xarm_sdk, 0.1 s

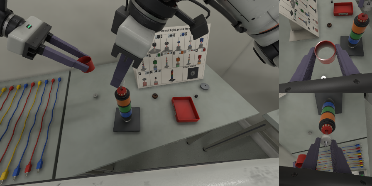R 366 34 272, 13 42 -90, -95 31 0, 26. L 484 161 247, 8 -70 -71, -99 -11 0, 49. Base. Head -5 52. Camera 145 -7 483, 61 -5 -79, -9 -100 0
right.set_servo_cartesian([366.0, 34.0, 272.1, 179.7, 25.9, -108.4])
right.set_gripper_position(174)
left.set_servo_cartesian([483.6, 160.5, 247.0, 179.8, -45.1, -83.3])
left.set_gripper_position(328)
base.move(0.0, 0.0, 0.0)
head.move(-5.1, 52.1)

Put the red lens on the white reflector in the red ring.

right.set_servo_cartesian([366.0, 34.1, 267.2, 179.7, 25.8, -108.4])
right.set_gripper_position(148)
left.set_servo_cartesian([483.6, 160.5, 247.0, 179.9, -45.1, -83.3])
left.set_gripper_position(307)
head.move(-5.0, 52.1)
